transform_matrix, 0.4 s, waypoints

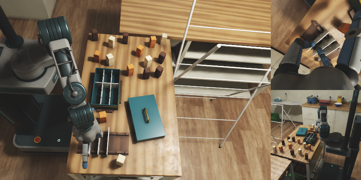R 377 -326 90, 0 0 -100, 100 -1 0, 14, tips 0 -17 157, 124 0 138, 0 17 157, -124 0 138. Base. Camera 492 -594 1011, 9 49 -87, 100 0 10
matrix: 0.014 1.000 0.000 0.377 1.000 -0.014 0.002 -0.326 0.002 0.000 -1.000 0.090; gripper: 0.014; thumb: 0.000 -0.017 0.157; index: 0.124 0.000 0.138; middle: 0.000 0.017 0.157; ring: -0.124 0.000 0.138
base: 0.000 0.000 0.000

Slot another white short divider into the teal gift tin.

matrix: 0.011 1.000 0.000 0.379 1.000 -0.011 0.000 -0.328 0.000 0.000 -1.000 0.054; thumb: 0.000 -0.016 0.157
